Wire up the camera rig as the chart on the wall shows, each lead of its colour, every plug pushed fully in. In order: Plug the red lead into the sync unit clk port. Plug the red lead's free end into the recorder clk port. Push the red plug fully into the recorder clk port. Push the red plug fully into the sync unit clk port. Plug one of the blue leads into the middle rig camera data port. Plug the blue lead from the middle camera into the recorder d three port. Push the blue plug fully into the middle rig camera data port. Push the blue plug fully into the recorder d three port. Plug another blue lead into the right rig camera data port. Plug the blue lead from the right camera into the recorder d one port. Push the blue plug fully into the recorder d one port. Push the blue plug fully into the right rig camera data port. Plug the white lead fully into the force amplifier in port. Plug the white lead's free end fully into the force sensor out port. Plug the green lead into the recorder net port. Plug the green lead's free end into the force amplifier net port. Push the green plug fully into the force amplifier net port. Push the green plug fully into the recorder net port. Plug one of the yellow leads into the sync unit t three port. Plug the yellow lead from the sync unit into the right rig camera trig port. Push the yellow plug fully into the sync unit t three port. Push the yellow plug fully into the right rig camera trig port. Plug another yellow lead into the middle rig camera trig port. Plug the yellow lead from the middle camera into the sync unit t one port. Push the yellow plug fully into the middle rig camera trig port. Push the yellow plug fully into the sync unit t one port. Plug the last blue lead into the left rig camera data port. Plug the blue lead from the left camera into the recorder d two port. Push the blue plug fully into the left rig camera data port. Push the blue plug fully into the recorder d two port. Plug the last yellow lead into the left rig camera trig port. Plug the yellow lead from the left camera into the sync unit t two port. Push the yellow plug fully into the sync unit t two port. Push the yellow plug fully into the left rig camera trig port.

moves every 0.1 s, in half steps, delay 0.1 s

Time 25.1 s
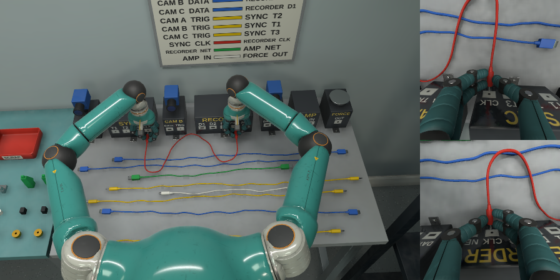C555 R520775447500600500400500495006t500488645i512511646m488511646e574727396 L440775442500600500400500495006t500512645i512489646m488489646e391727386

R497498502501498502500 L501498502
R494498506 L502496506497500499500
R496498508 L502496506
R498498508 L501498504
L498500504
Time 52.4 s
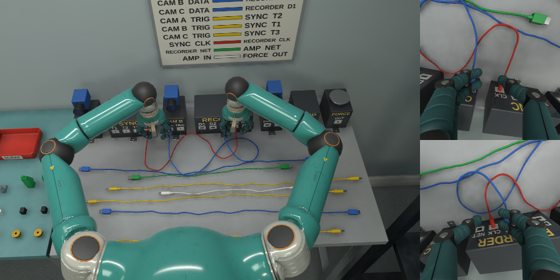C555 R521764439501600509401500515028t500477645i512522646m488522647e579722394 L448764435498600510403501475028t500523645i512478647m488478647e392720386

R556496473497538502500 L440498467497462499500
R555496474498536501500 L440496467496464501500
R558500476497536499500 L440496470494464499500
R560498482497536499500 L442494474497464499500
R560500482497536502500 L442496474497464499500
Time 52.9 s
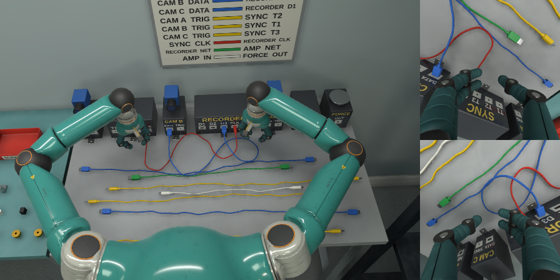C555 R537763432503600506412500548028t500477645i512522646m488522647e593720386 L432763426497600506418501443028t500523645i512478647m488478647e378719378

R557502482497536502500 L443498475497464499500
R557504482498536501500 L442502478499464498500
R557502482498538501500 L442506481498464497500
R558502483498538501500 L440506482498462497500
R558504486498536501500 L440504485497462499500
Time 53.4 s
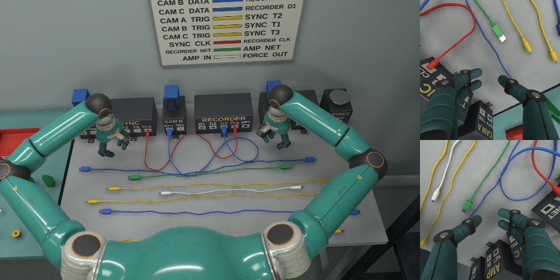C555 R553763427503600504434499575028t500477645i512522646m488522647e604718376 L416764420498600503442501419028t500523645i512478647m488478647e366718367

R560502489498536501500 L440502489497464499500e469486460
R561500494498536501500e525480462 L441502493499464498500e472486461
R561500494498536504500 L442502492499464498500e475490462
R559500495499536503500 L444498491499464498500e479486464
R558506493498536501500 L445504489499464498500
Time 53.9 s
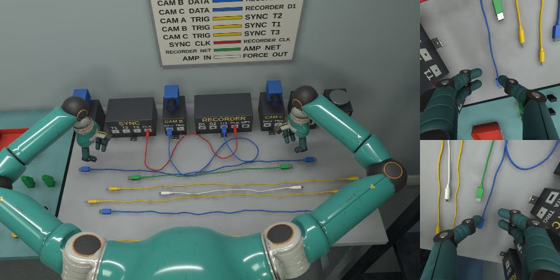C555 R569763425501600501464499593028t500477645i512522646m488522647e612714366 L400764417498600501473501404028t500523645i512478647m488478647e359715356

R556506494498536501500 L442506488499464498500
R552516492498534501500 L445512489499466498500
R546524494499528503500 L450518490499470498500
R529532497501518502500 L468528495499482498500
R514534500500508500500 L484532498500492500500
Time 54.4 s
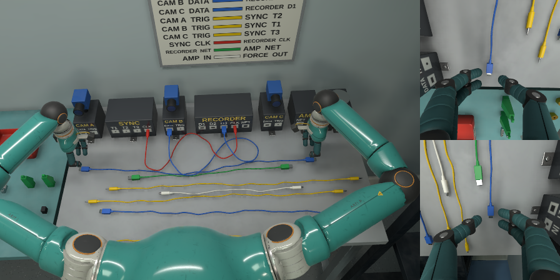C555 R583768423500600500493500600028t500477645i512522646m488522647e616711357 L386767414500600500504500400028t500523645i512478647m488478647e354712347

R504522499 L496522501
R500508500 L500508500500500500500
hold
hold
hold
R501514502 L503514501500504500500
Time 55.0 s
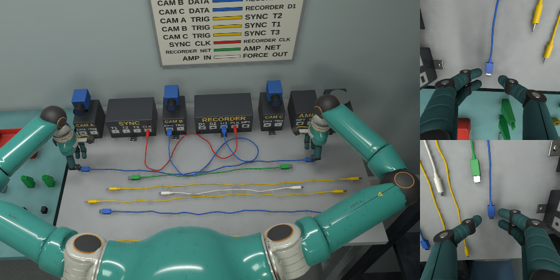C555 R584772423500600500495500600028t500477645i512522646m488522647e617712356 L385771414500600500505500400028t500523645i512478647m488478647e353713346

R502528503 L507530503500508500500
R501536502 L508540502500508500500
R499534503 L507538503500508500500
R499528503 L504532502
R499520503500502500500 L501524502
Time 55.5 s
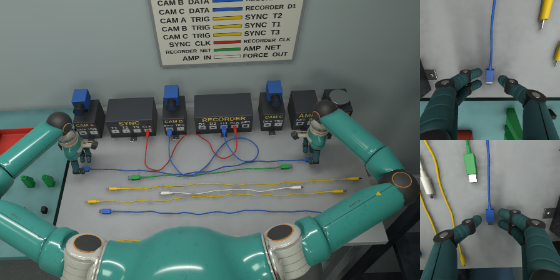C555 R584779424500600500495500600028t500477645i512522646m488522647e617714357 L387780414500600500499500400028t500523645i512478647m488478647e353716347

R500516500 L500518500
R500514500 L500516500
L500510500
Li500499500
Rt500504500i500496500m500495500 Lt500496500i500504500m500504500
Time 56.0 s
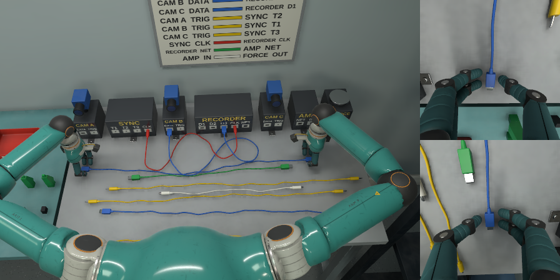C555 R584783424500600500496500600028t500477645i512522646m488522647e617716358 L387783414500600500499500400028t500523645i512479647m488478646e354718347

R500502500t500505500i500495500m500494500 Lt500495500i500505500m500505500
Rt500505500m500494500
Rt500505500i500495500m500494500 Lt500495500i500505500m500505500
Rt500505500i500495500m500494500 Lt500495500i500505500m500505500
Rt500505500i500495500m500494500 Li500505500
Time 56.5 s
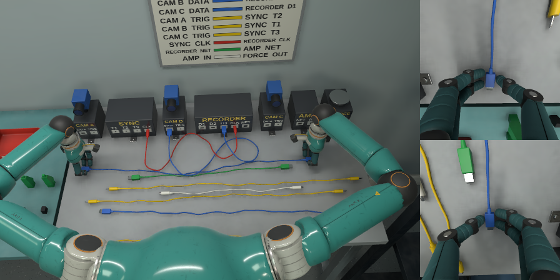C555 R584783424500600500496500600016t500483645i512516647m488515647e617716358 L387783414500600500499500400017t500518645i512484647m488484646e354718347

Rt500499500i500498500m500499499 Lt500500501i500505500m500505500
Rt500504498i500497499m500496498 Lt500497499i500502499m500502499
Rt500509496i500495497m500493496 Lt500493497i500504498m500504498
Rt500512495i500492497m500491497 Lt500488495i500507497m500506497
Ri500493497 Lm500507497
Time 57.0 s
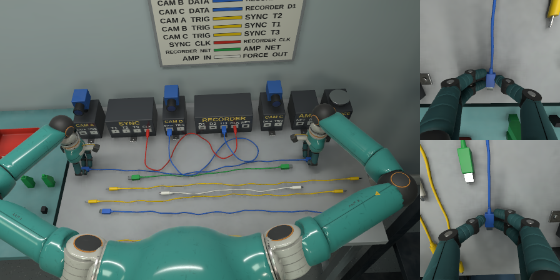C555 R584783424500600500496500600013t500484645i512514646m488513646e617716358 L387783414500600500499500400013t500516645i512486646m488486646e354718347

hold
hold
hold
R498496501 L500502500
R498486501 L500492500
R498472501 L500478500
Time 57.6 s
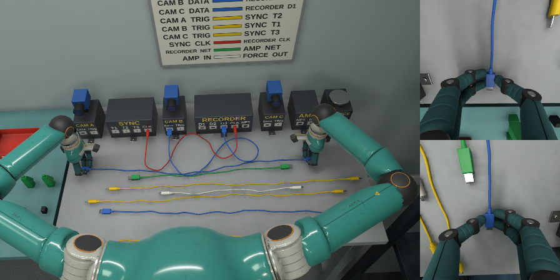C555 R584783424500600500496500600012t500484645i512514646m488513647e617716358 L387783414500600500499500400012t500516645i512486646m488486646e354718347

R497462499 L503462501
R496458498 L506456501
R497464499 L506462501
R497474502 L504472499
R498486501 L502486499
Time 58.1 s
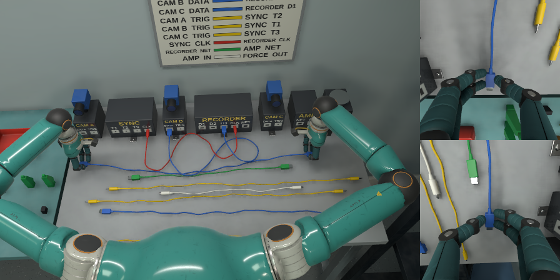C555 R583773424500600500495500600012t500484645i512514646m488513647e617713357 L388774414500600500499500400012t500515645i512486646m488486646e354716348

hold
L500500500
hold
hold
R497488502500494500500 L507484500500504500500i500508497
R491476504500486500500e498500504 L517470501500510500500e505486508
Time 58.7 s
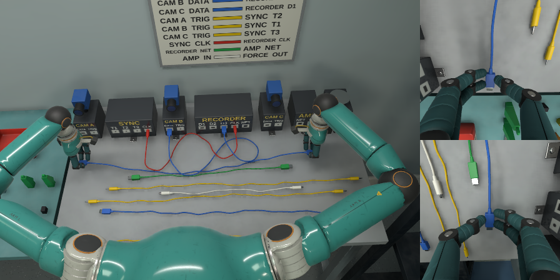C555 R583771424500600500495500600012t500484645i512514646m488513647e616713358 L388772414500600500499500400012t500515645i512486646m488486646e354715348

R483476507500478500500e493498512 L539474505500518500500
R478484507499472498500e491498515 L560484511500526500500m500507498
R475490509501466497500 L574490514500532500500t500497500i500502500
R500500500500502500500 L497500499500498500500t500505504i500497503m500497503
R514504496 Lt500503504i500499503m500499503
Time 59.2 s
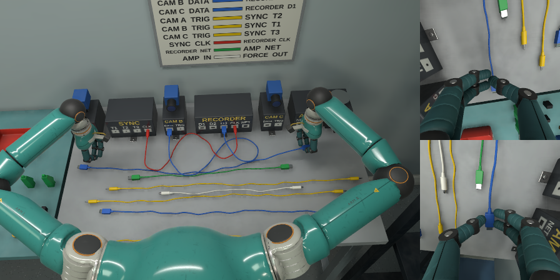C555 R578767426501600500473500596012t500484645i512514646m488513647e614713361 L401767417500600500479500402000t500505642i512494644m488493644e358716355

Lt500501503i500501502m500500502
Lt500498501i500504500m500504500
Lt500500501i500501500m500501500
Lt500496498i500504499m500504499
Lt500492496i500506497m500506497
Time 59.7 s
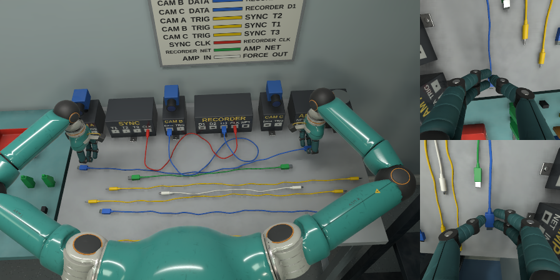C555 R580767426500600500481500598012t500484645i512514646m488513647e615712360 L396768415500600500487500401000t500508646i512494646m488493646e356715352

L493504500t500495497i500503498m500503498
L481508500500496500500t500506500i500493500m500493500
L469512501500492500500t500516501i500484501m500485501
L461514502500492500500t500518502i500483502m500483502
L461514502500492500500i500487501m500488501
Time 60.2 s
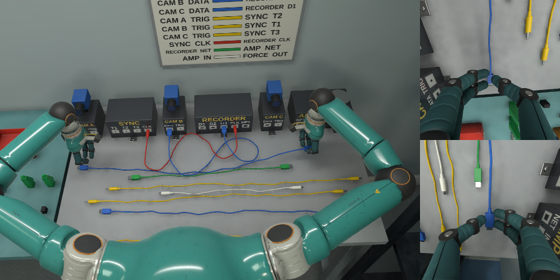C555 R580767426500600500481500598012t500484645i512514646m488513647e615712360 L391770415500600500491500400010t500514645i512487646m488487646e355715350

L471508503500494500500i500494500
L482504502
hold
hold
hold
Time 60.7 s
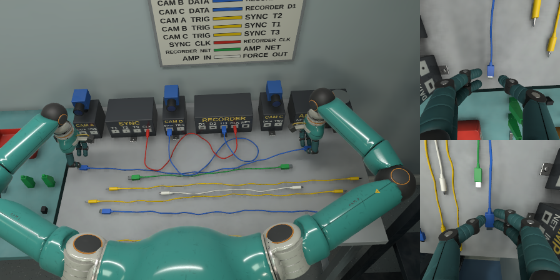C555 R580767425500600500481500598012t500484645i512514646m488513647e615712360 L385771416500600500494500400028t500524646i512478646m488478646e354715348

hold
L499514498500498500500
L499530498
L497542499501498502500
L499544498501498502500
L499532498500498500500
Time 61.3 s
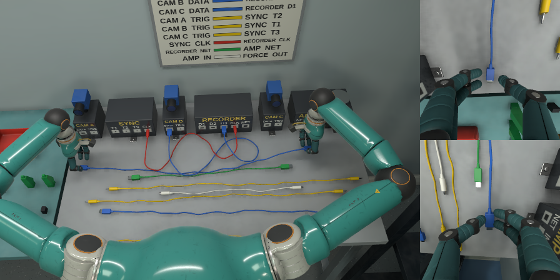C555 R580767426500600500481500598012t500484645i512514646m488513647e615712360 L385778416500600500495500400028t500524646i512478646m488478646e354717348

L499522498
L498516501
L500514500
L500508500
hold
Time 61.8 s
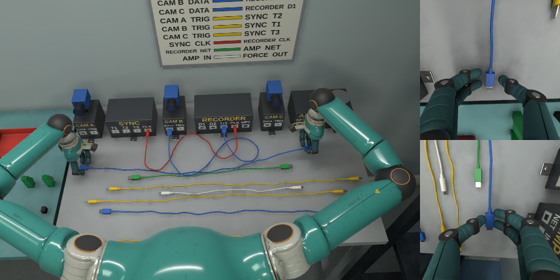C555 R580767425500600500481500598012t500484645i512514646m488513647e615712360 L385783415500600500496500400028t500523645i512478646m488478646e354719348

Lt500496500i500504500m500504500
Lt500495500
Li500504500m500505500
Lt500495500i500504500m500505500
Lt500495500i500504500m500505500
Lt500495500i500504500m500505500
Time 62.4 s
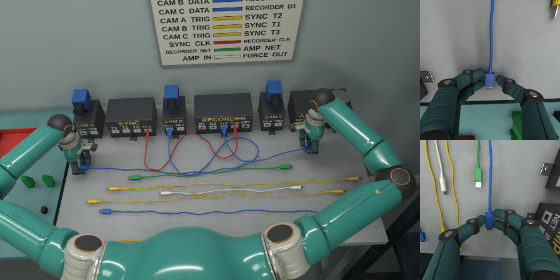C555 R580767425500600500481500598012t500484645i512514646m488513647e615712360 L385783415500600500496500400018t500519646i512483646m488484646e354719348

Lt500495500i500505500m500505500
Lt500500499i500502500m500499500
Lt500495498i500502499m500503499
Lt500491496i500505497m500506497
L500502500t500488495i500507497m500508497
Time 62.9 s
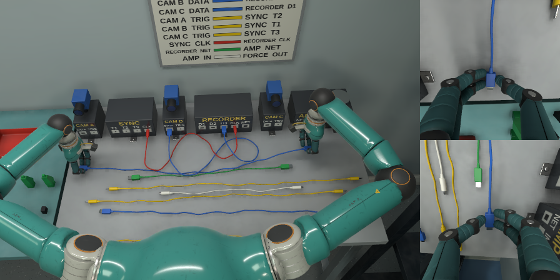C555 R580767425500600500481500598012t500484645i512514646m488513647e615712360 L385783416500600500496500400014t500517645i512486646m488486647e354719348

L500490500t500489496e501488502
L500476500
L503462501
L507456500m500508497
L507460500
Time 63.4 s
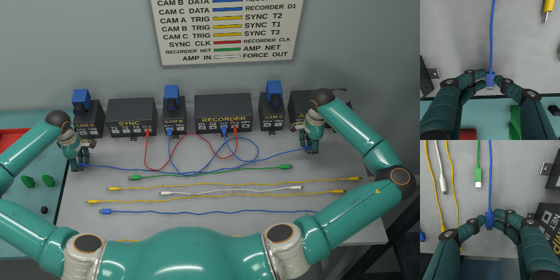C555 R580767426501600500481500598012t500484645i512514646m488513647e615712360 L385777416500600500496500400012t500515645i512486646m488486646e354716348

L504472499
L503484501
hold
hold
hold
R494498502500492500500 L510484501500504500500
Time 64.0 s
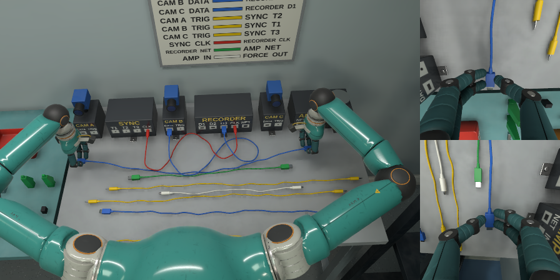C555 R580767426500600500481500598012t500484645i512514646m488513647e615712360 L386772416500600500496500400012t500515645i512486646m488486646e354715348

R489496502500484500500 L524468504500510500500
R485496503500478500500 L548470507500520500500
R482496505500472500500 L572482508500528500500
R478494507502468499500 L586490508500534500500
R477494508501466497500 L592494509500536500500
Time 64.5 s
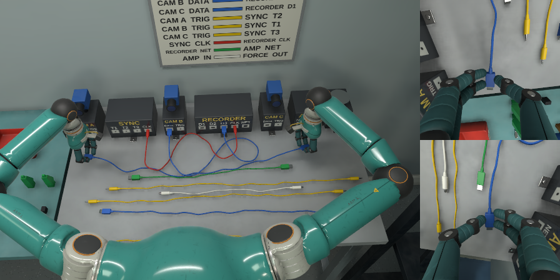C555 R577766426501600500466500594012t500484645i512514646m488513647e614713362 L396766417500600500482500402012t500515645i512486646m488487646e357715354

R476494506499464498500 L591496507500536500500t500494498i500505498m500505498
R476494506500464500500 L588498507500538500500e537508550
R477494508500464500500 L589496508500536500500e543506551
R475494509502464499500 L591496512500536500500e553506556
R475496509502466499500 L589494516499536498500
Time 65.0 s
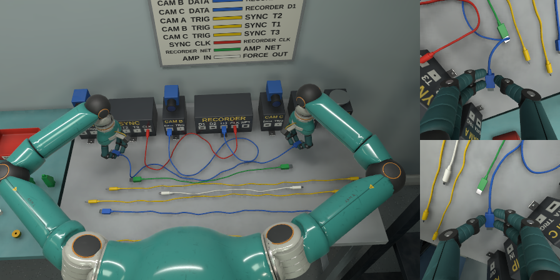C555 R570765428502600501437501577012t500484645i512514646m488513647e611715367 L420765419500600500450500413012t500515645i512486646m488486646e367719368

R475498509500466500500 L588494517499536498500
R476496511500464500500 L586492518502538499500
R474496512502464499500 L587492519502538499500
R474498512502464499500 L588496521500536500500
R475500514502464499500 L592500523500536500500
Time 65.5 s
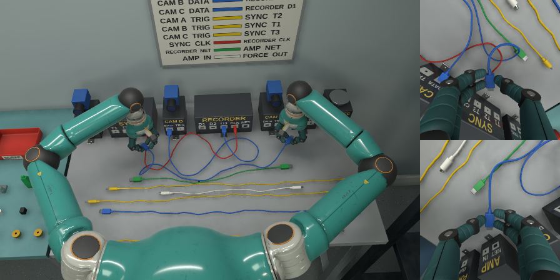C555 R563764431502600502415500552012t500484645i512514646m488513647e608717372 L445763424500600500423500436012t500515645i512486646m488486646e384720382

R475502516500466500500 L590502525502536499500
R473504518500466500500 L586504525502536499500
R474504519502464499500 L580504527502536499500
R475504521502464499500 L579504525502538499500
R477506523502464499500 L580506524502538499500e580492517
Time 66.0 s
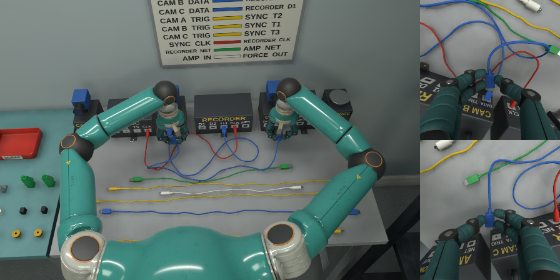C555 R556764435502600503402501521012t500484645i512514646m488513647e603719377 L468764431500600500406500466012t500515645i512486646m488486646e406721392

R477510523502466499500 L583508524502536499500e585488513
R478520524502470499500e478508521 L574516528502530499500
R479532526500476500500e479510519 L560528533500522500500t500492497i500506498m500507498
R487540528500486500500 L532538534500512500500t500491497i500507498
R494540528 L508540531t500491496m500508497
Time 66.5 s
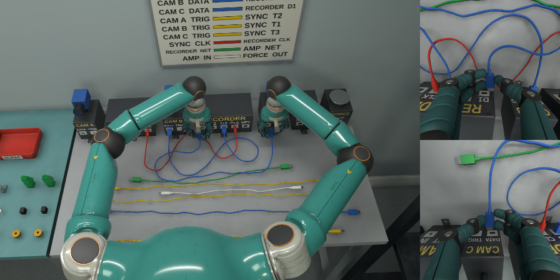C555 R550769442501600504400502491012t500484645i512514646m488513647e597722383 L488768439500600499400500495012t500515645i512486646m488487646e429720395

R498528523 L498532525t500492497i500506498m500507497
R499514520 L499518520502500499500t500494498i500505498m500506498
R499506513 L500506512
hold
L500500500
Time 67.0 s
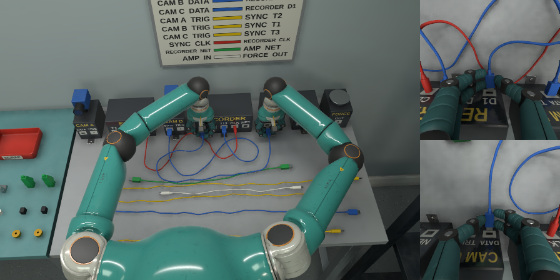C555 R549775448501600504401502489012t500484645i512514646m488513647e593725386 L489775445501600500400501498012t500515645i512486646m488487646e434722395

hold
hold
hold
hold
hold
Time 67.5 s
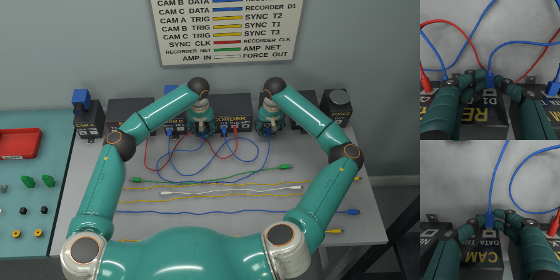C555 R549775448501600505401502489012t500484645i512514646m488513647e593725386 L489775445501600500400501497012t500515645i512486646m488487646e434722395

R501496502501498502500t500507498i500495498m500494497 L501500502500512500500
R503494505 L501500504499520498500
R503496505 L499500503499514498500
R501498504m500494498 L498500501500506500500
R499498506 L499500503
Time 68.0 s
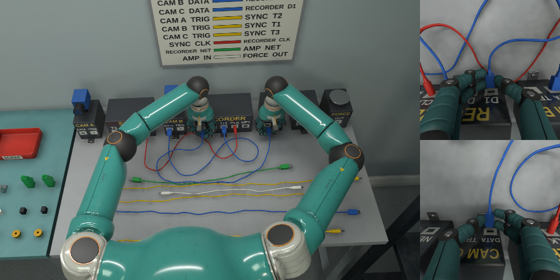C555 R549775449500600505401501488012t500484645i512514646m488513646e593725386 L489775446501600500400501507012t500515645i512486646m488487646e435722395

R499500506 L501500504
R501500504 L502500506
R502500506 L500498507
R500500507
R498500508 L497500507t500492497i500506498m500506498
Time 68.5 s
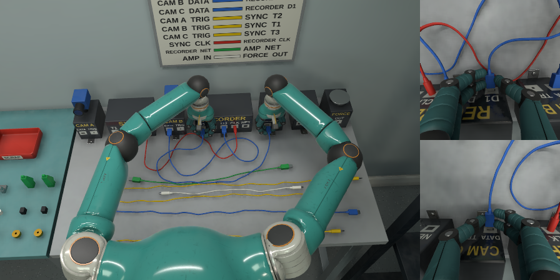C555 R549774450500600505401501488012t500484645i512514646m488513646e592725386 L489775446501600499400501508012t500515645i512486646m488487646e436722394

R500500507t500509497i500494498m500493498 Lt500491496m500507497
Rt500510496i500493498m500492497 L499500506i500507498m500508497
Rm500491497
Rt500510496
Ri500492497
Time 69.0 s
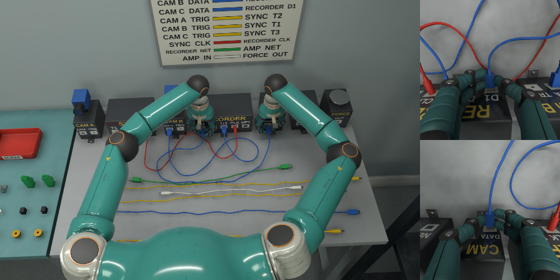C555 R549774450500600505401501488012t500485645i512515646m488513647e592725387 L489774447501600499400501508011t500515645i512486646m488487646e436722394

hold
hold
R501500509t500515493i500488496m500487495 L498500508t500486494i500511495m500512495
R500498512t500514494i500489496m500488496 L498502511i500511496m500511496
R500498507501500502500t500505499i500496499m500496499 L498502508t500496499i500504499m500504499
R501500502t500499500i500501500m500501500 L499502506t500501500i500499500m500499500
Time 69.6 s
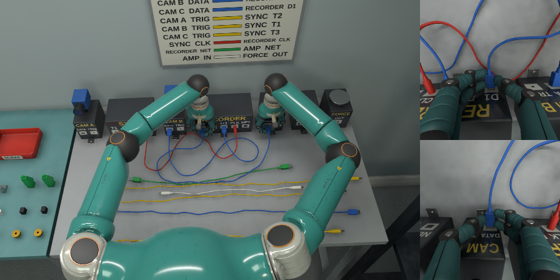C555 R549774451500600504401501488011t500485645i512514646m488513647e591725387 L489774447501600499400501508011t500515645i512486646m488487646e437722394

R501502502503500501500t500497500i500502500m500502500 L499502503504496499500t500503500i500498500m500498500
R501502502504502499500t500496500i500504500m500503500 L499504503510494501500t500504500i500497500m500496500
R500504500506502501500t500496500i500504500m500504500 L500504500513490501500i500497500m500496500
R501504497508502502500i500503500 L501504497513490501500t500502500i500497500
Rm500503500 L502504496510492501500m500497500
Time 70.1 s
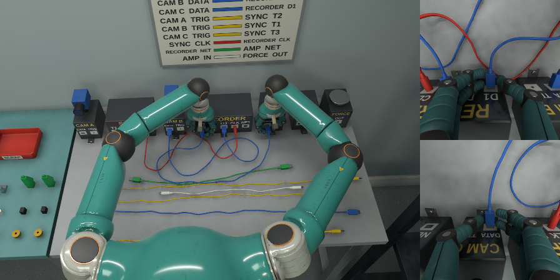C555 R549775451499600508401500489021t500480646i512519646m488518647e593725386 L489775447500600507400500503020t500519645i512482646m488483646e434722395

R500500500503502501500m500502499 L502502499t500501500
L503500501503498501500t500501500i500499500
hold
Lt500501500
Rt500504500i500496500m500496500 Lt500496500i500504500m500504500
